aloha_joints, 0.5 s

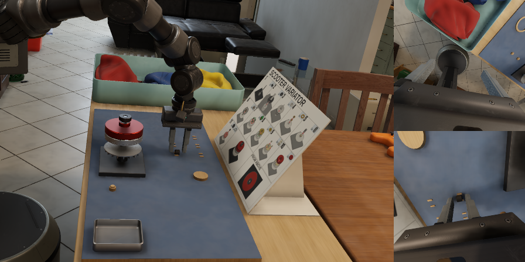R joints -49 127 12 95 -45 20 56, 463 -558 34, 0 0 -100, -93 37 0, 28. L joints 150 -3 -113 102 -47 53 -156, 386 -28 324, 0 0 -100, 0 -100 0, 110. Torso joints 595. Base. Camera -190 -1580 623, 52 75 -40, 85 -52 13
[2.623, -0.054, -1.965, 1.786, -0.818, 0.925, -2.718, 1.00, -0.857, 2.225, 0.201, 1.665, -0.782, 0.346, 0.975, 0.25, 0.595, 0.000, 0.000, 0.000]

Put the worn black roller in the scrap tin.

[2.623, -0.054, -1.965, 1.785, -0.818, 0.925, -2.718, 1.00, -0.866, 2.221, 0.201, 1.662, -0.774, 0.340, 0.972, 0.25, 0.595, 0.000, 0.000, 0.000]
